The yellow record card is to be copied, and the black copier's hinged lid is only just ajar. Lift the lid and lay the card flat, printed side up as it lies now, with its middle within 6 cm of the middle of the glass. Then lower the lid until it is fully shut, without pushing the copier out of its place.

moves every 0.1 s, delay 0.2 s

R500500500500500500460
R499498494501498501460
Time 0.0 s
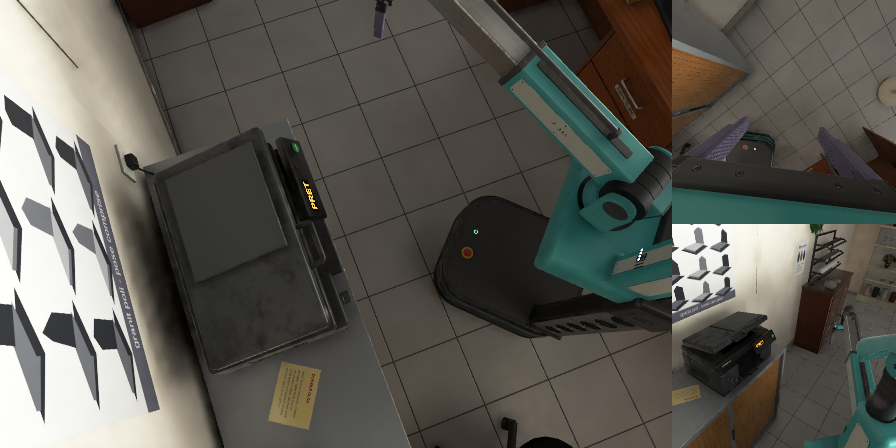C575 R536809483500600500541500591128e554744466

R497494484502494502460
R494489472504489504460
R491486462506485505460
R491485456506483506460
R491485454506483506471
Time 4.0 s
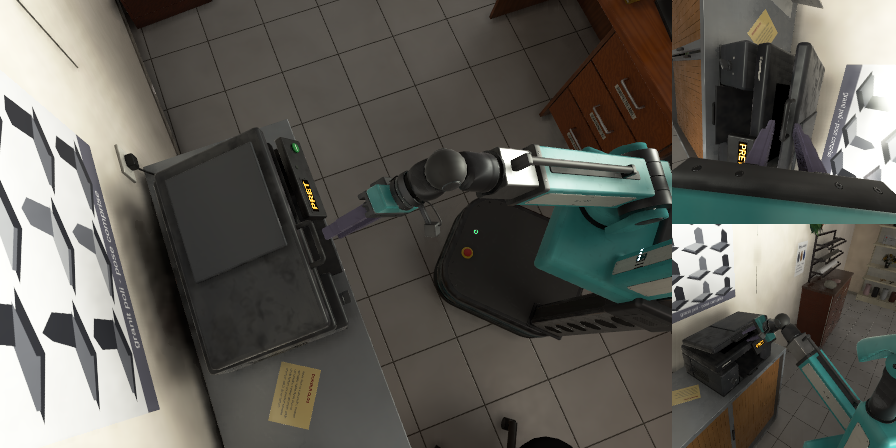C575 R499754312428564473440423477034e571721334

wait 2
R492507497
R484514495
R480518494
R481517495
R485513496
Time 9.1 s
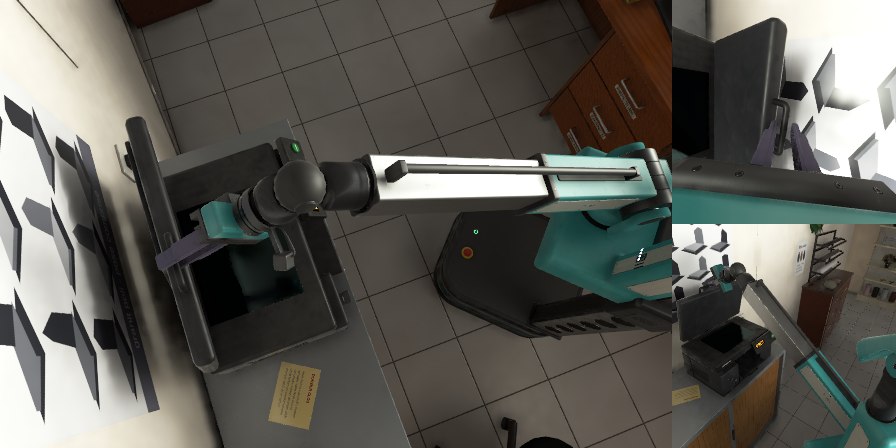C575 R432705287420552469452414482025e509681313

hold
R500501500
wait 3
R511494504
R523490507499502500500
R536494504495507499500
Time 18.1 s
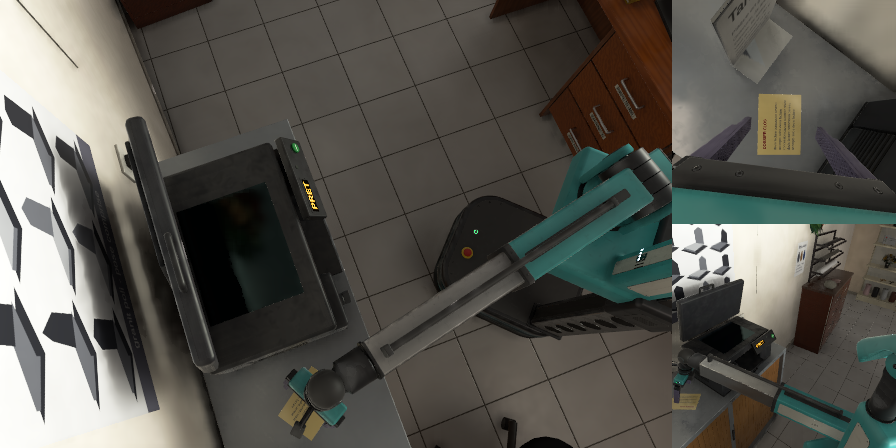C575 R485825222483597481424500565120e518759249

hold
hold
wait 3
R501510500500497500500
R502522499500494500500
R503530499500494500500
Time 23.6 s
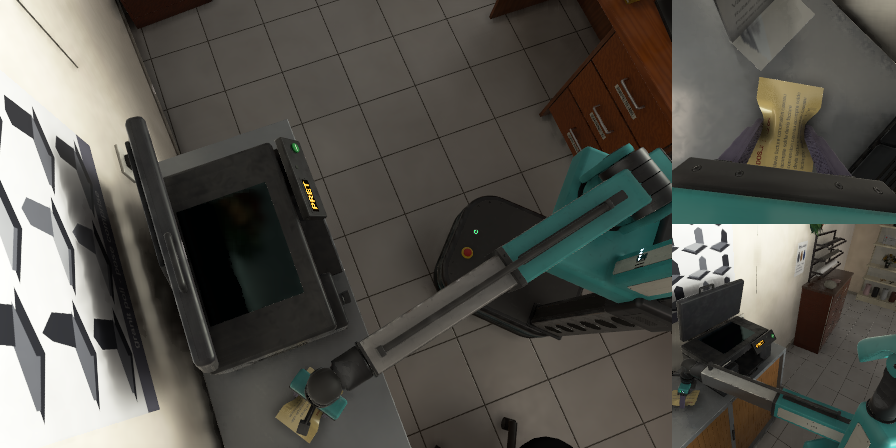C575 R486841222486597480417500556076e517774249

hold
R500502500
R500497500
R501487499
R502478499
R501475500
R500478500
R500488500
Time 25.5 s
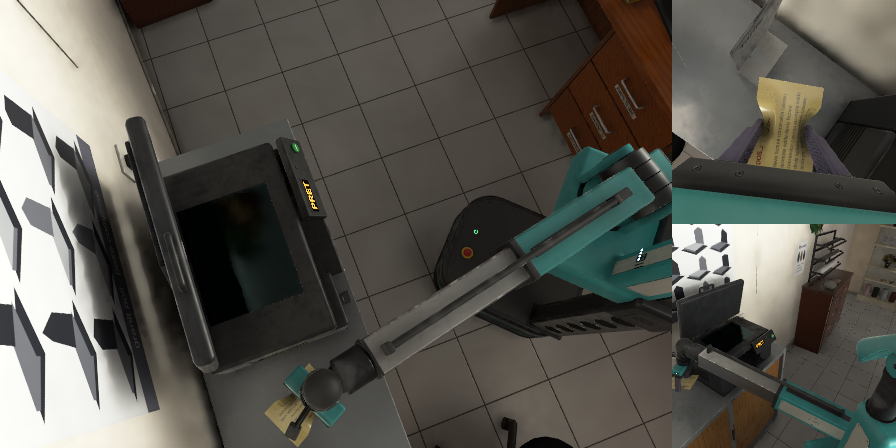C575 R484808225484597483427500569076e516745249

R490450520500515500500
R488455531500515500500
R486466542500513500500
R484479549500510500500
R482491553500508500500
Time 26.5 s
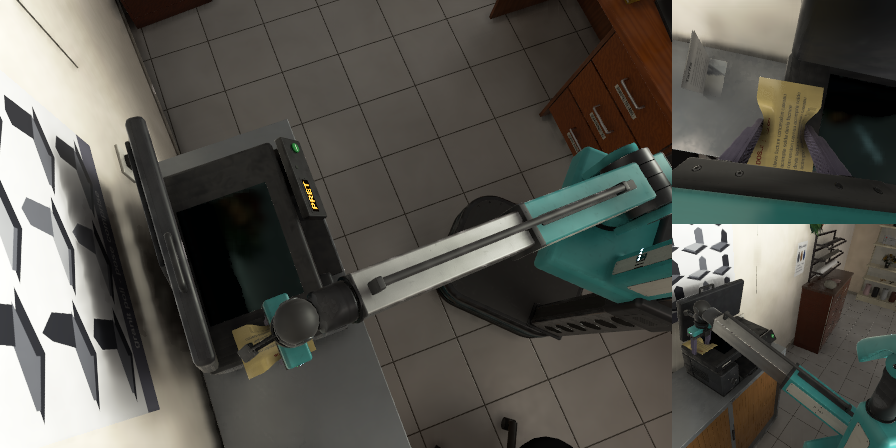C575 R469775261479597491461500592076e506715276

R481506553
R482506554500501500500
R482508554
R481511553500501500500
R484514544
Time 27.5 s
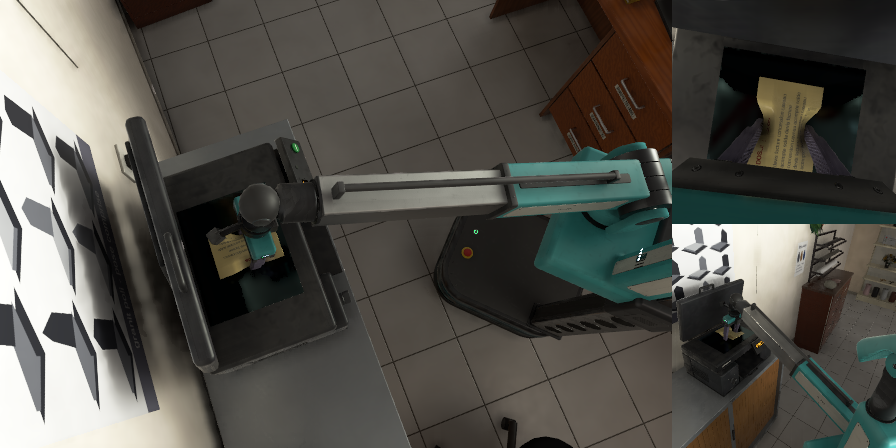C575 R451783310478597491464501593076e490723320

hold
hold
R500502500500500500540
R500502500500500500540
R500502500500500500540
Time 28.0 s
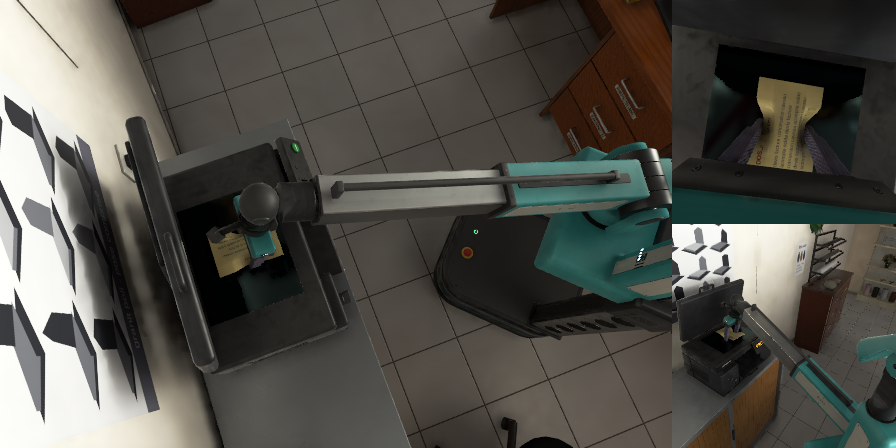C575 R451785311478597491464500593076e490724320

R500502500500500500540
R500502500500500500540
R500502499500500500529
hold
hold
hold
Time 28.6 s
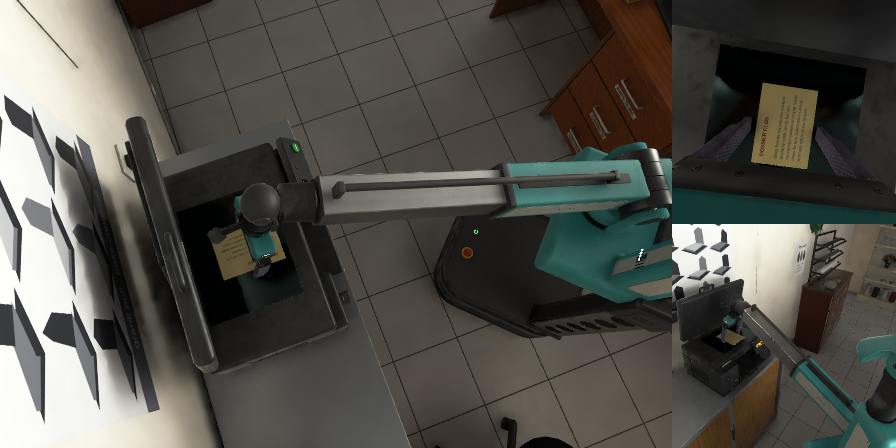C575 R451785310478597491464500593119e490724320

hold
R499492500501498502500
R498481499503495504500
R500471498505490507500
R501467499507487509460
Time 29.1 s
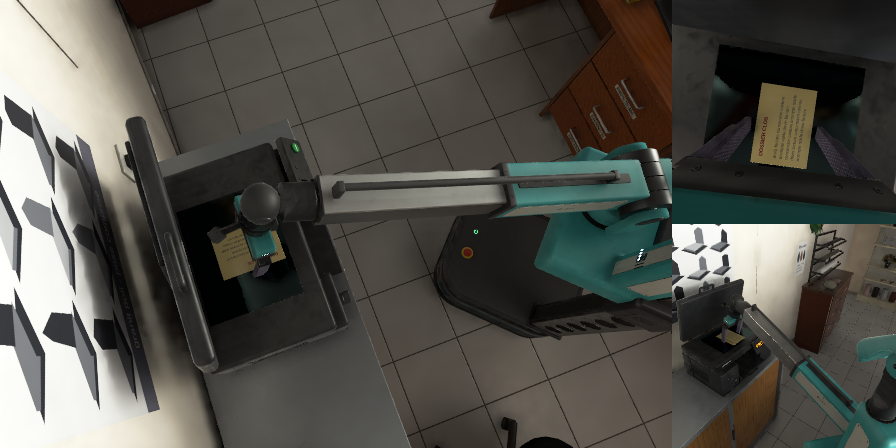C575 R451784311477597492463499593119e491723320

R502466500508485511460
R502465499508485511460
R503464498508485511500
R504463496508486511460
R505463496508486511460
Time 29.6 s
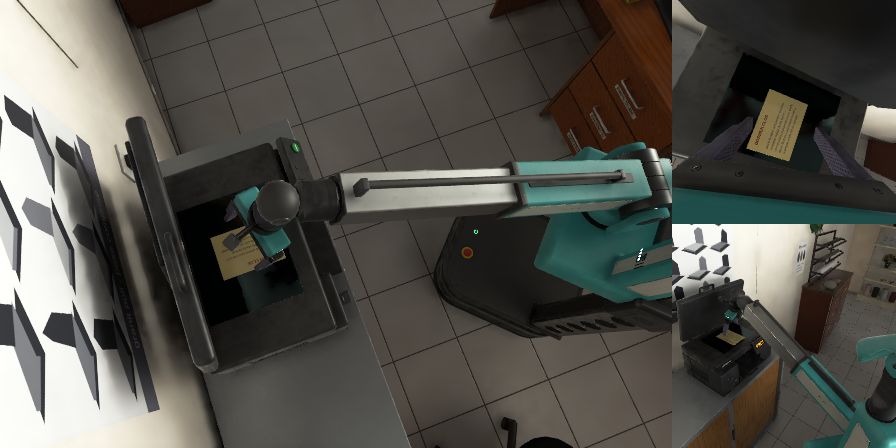C575 R451767310463593496445481581103e501711317

R505461496508485511460
R506460496508485510460
R505458496508485510462
R504457496508485511500
R504457496508486511500
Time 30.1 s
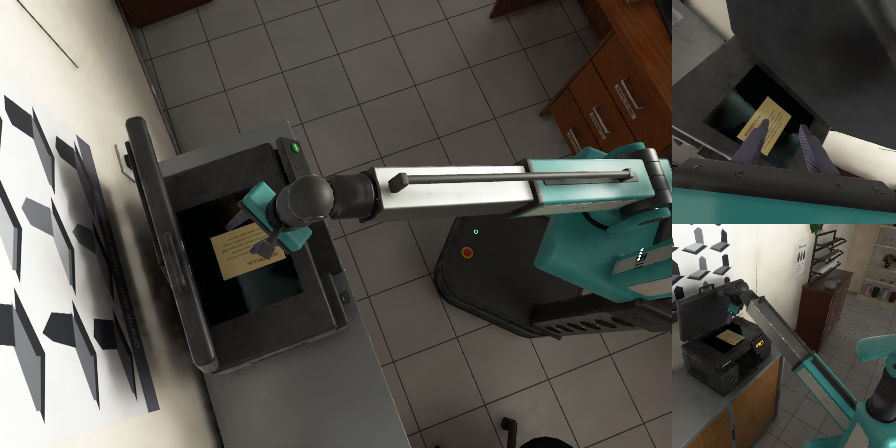C575 R454746308446584496431458559045e514699315

R503458493507486511500
R500460491507485511500
R497461490508485511500
R495464489508485511500
R492467487508485511500
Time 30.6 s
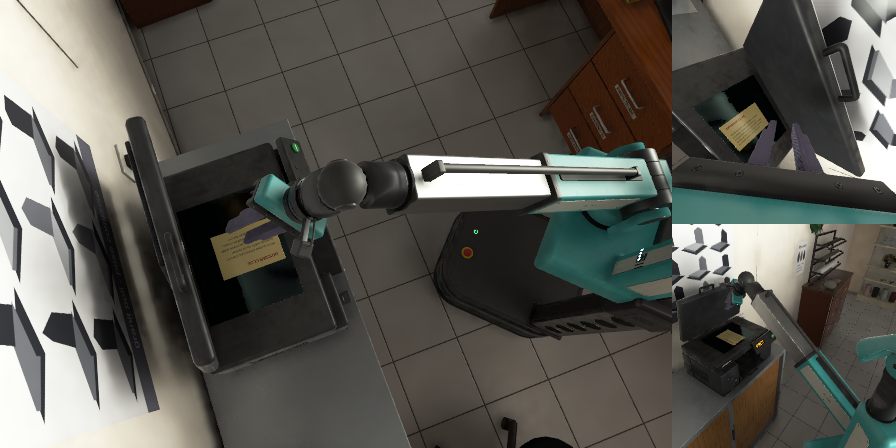C575 R456724305432573491429438533029e524686316

R488470486507485511500
R484474485507486511500
R482477485508486511500
R477481483508485511500
R472487483507485510500
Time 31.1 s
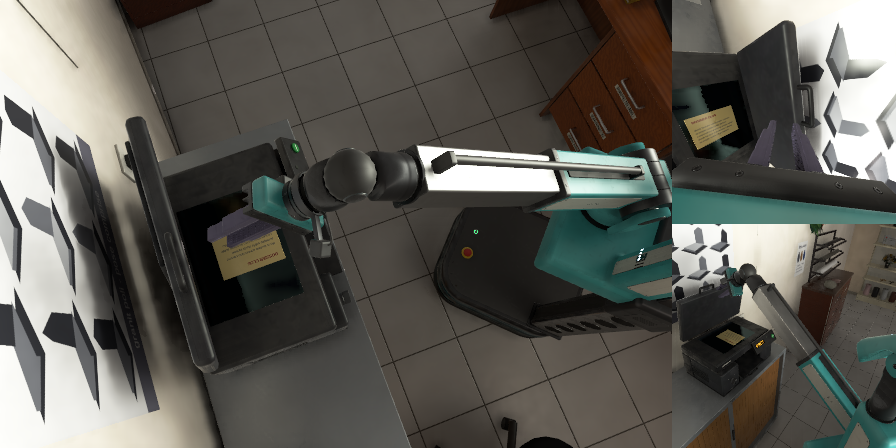C575 R451707298423560480438422504029e525679316

R471498485505489508500
R473506487503494505500
R479509490
R484508493
R491505497
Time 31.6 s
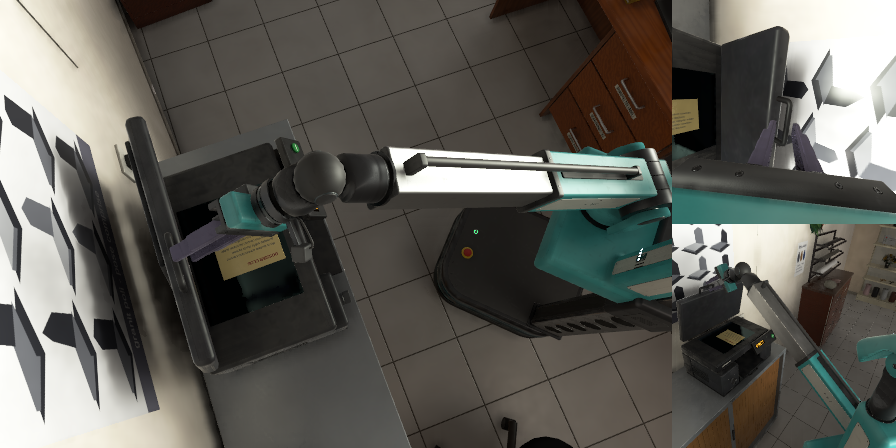C575 R437703290419551470452414483029e515680315

hold
hold
hold
R499500500500500500481
hold
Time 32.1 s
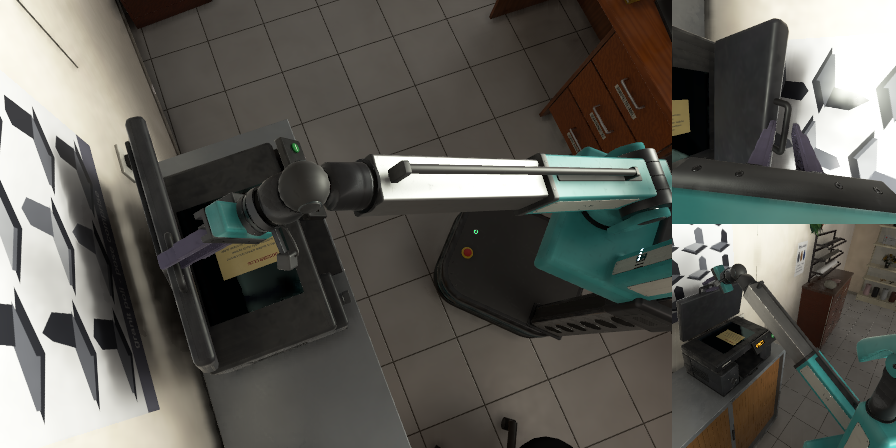C575 R433705288419551470453414483029e511682313

R500500500
hold
hold
hold
hold
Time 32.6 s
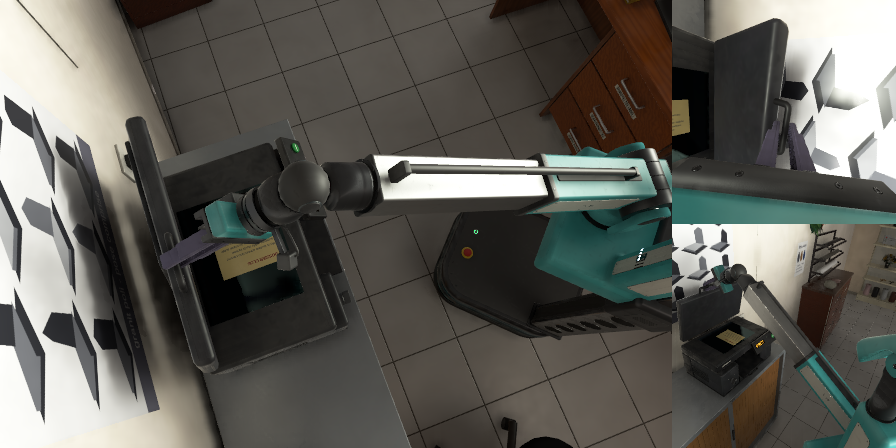C575 R433705288419550469453414483012e511682313

hold
R511504505501500500497
R524508509501499499507
R538516514
R545523517501500498500
R548529518502500497500
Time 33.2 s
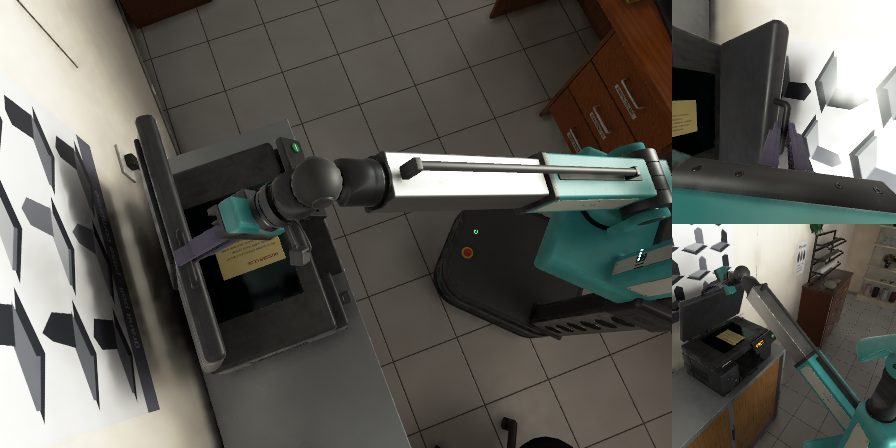C575 R439706290420550469453414483012e515683315

R547533518503500496500
R543537517502500497500
R541540516502500497500
R537543515502500496500
R534546514
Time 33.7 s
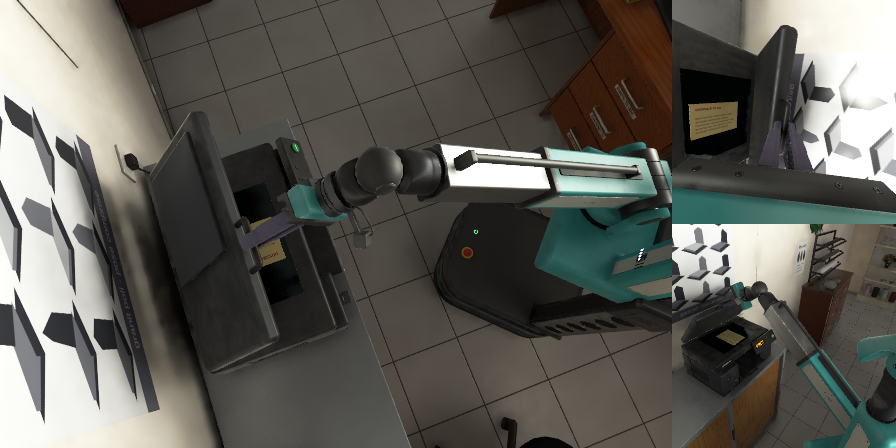C575 R464721299421553469450415482012e538695324

R531548515502500497500
R529549515502500497500
R526551514501501497500
R524553512501501497500
R519555511502501497500
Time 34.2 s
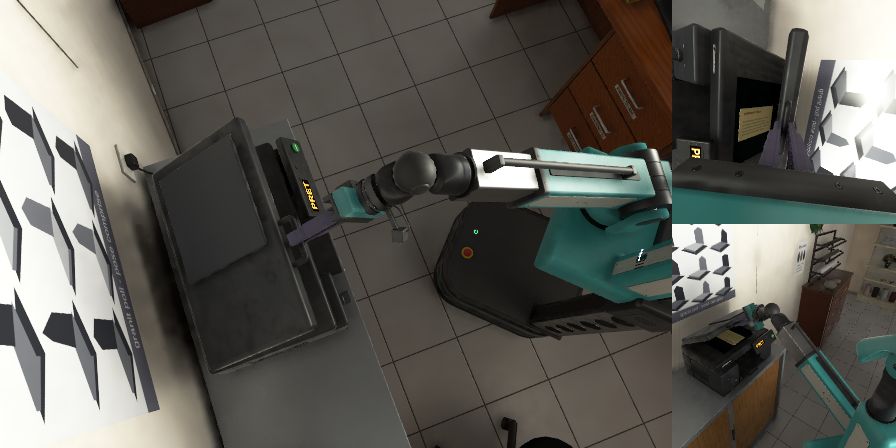C575 R481744306423557470447418480012e555714330

R515555509501500497500
R510550507501500497500
R506544505
R503535503501501498500
R502526502
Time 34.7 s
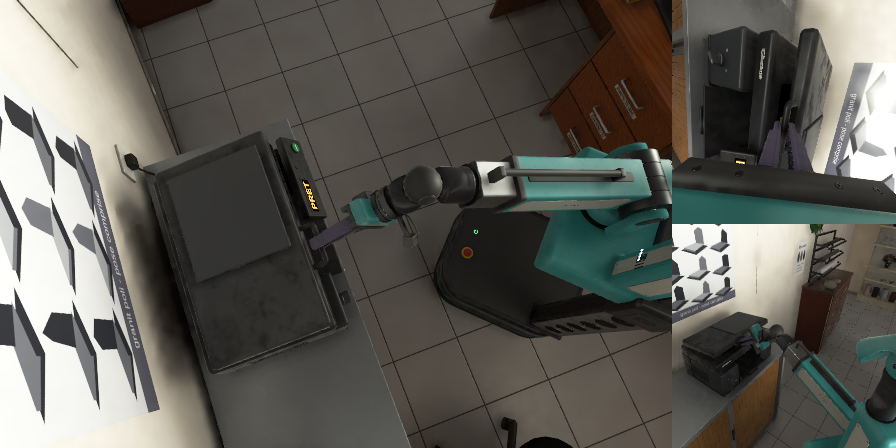C575 R490772309426560471444420478012e565736333

R501518501
R501513501
R501507501
R501507501500500498500
hold
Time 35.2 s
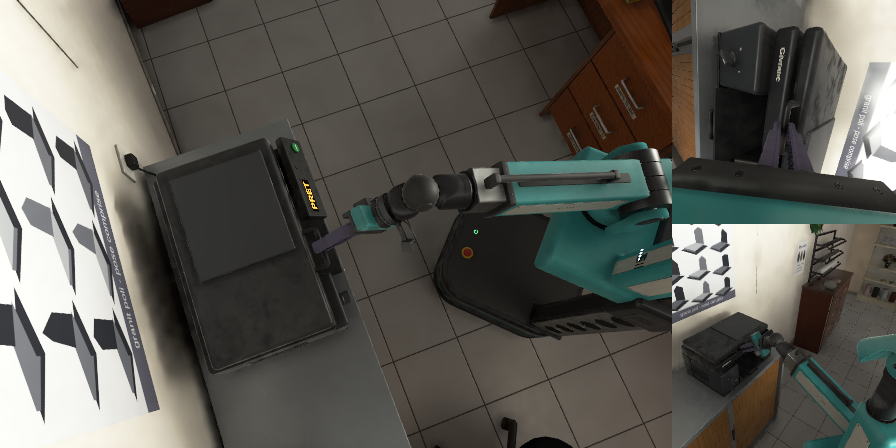C575 R490781310425560472444420478012e566746333

hold
R501507501500500497514
R501507501500500497513
hold
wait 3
R503496501
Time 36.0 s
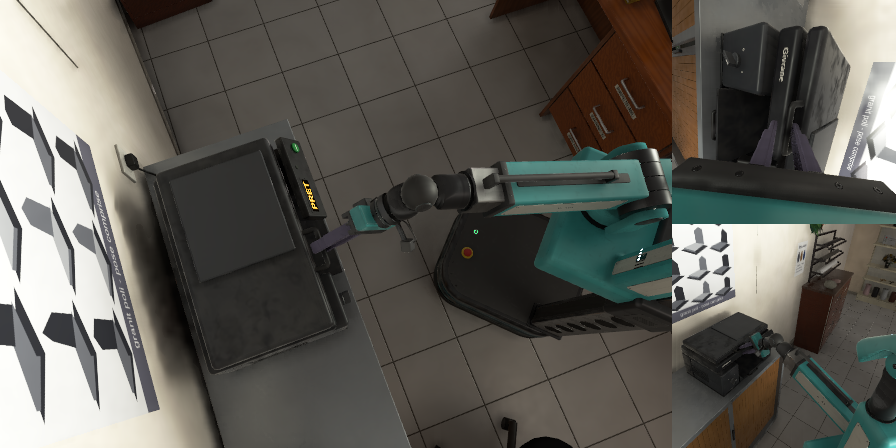C575 R491783310426562472442421478025e566747333

R509489503
R516480506500500500540
R522471508500500500540
R522466508500500500540
R520462507500500500540
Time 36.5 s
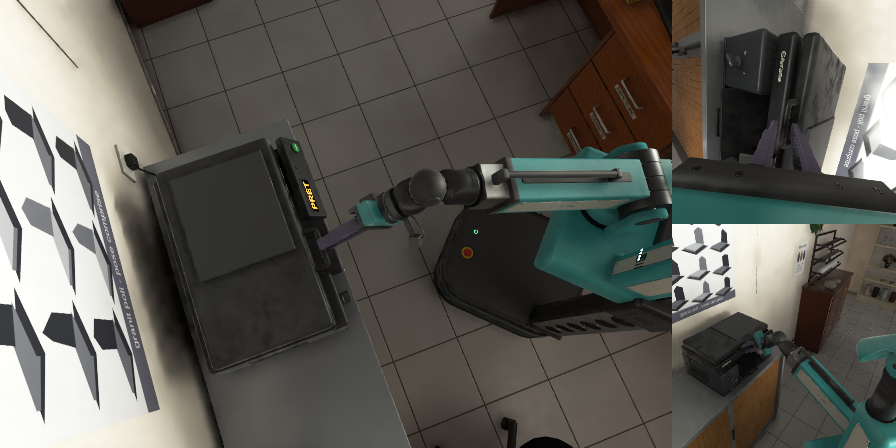C575 R495777312427562472442422478025e569743334

R516466505500500500535
R511474504
R506485503
hold
hold
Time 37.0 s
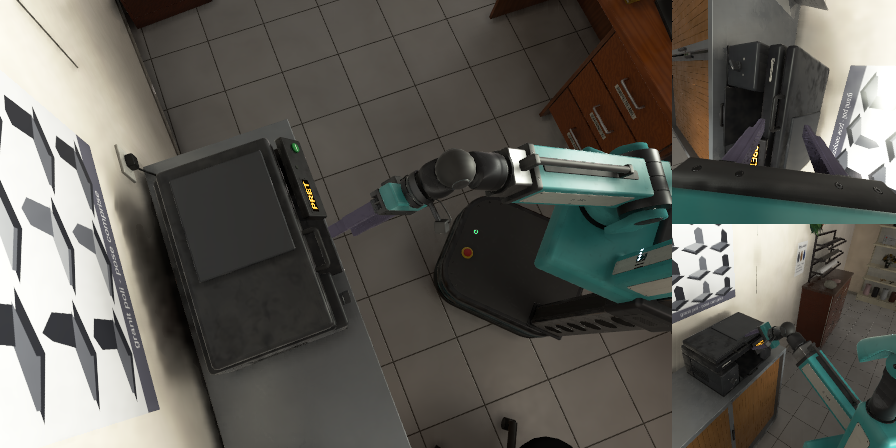C575 R504760315427562472442421478070e577729337

hold
hold
hold
hold
hold
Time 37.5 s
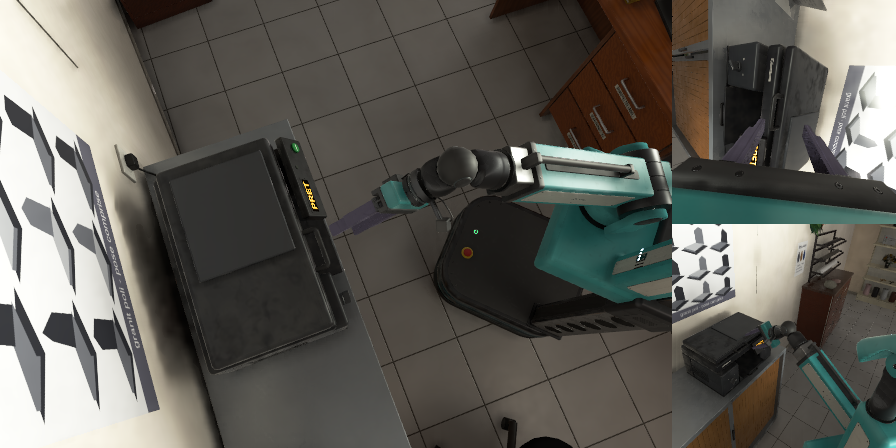C575 R505760315427562472442421478070e578728337

hold
hold
hold
hold
hold
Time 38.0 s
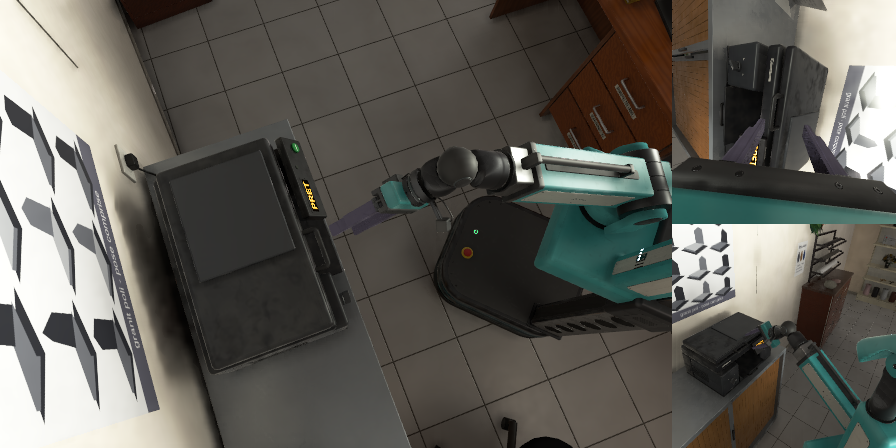C575 R504760315427562472442421478070e578728337

done
